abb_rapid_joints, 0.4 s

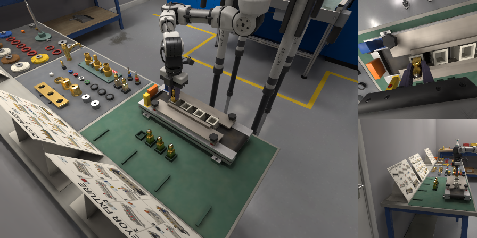R joints 85 84 -90 131 86 -94 -133, 581 -121 124, 0 0 -100, 1 100 0, 21. Torso joints 685. Base. Camera 1120 324 715, -54 -42 -73, -61 79 0
MoveAbsJ [85.1,83.9,-89.7,131.0,85.6,-94.3,-133.4], vmax, fine, tool0;
g_MoveTo 21.5;
Set_torso [684.7];
Set_base [0.0,0.0,0.0];

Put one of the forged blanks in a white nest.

MoveAbsJ [85.2,83.2,-91.1,130.8,84.1,-93.6,-133.6], vmax, fine, tool0;
g_MoveTo 0.0;
Set_base [-0.1,-0.1,0.0];
